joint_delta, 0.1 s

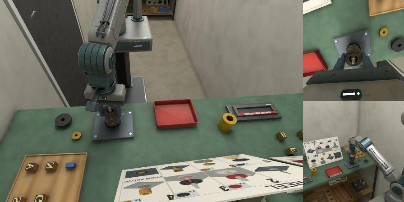R joints -18 53 -35 68 30 67 -7, 699 0 88, 0 0 -100, -18 -98 0, 49. Torso joints 515. Camera 1046 75 562, -63 12 -77, 13 99 4

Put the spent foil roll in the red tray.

R500494498496497509502493
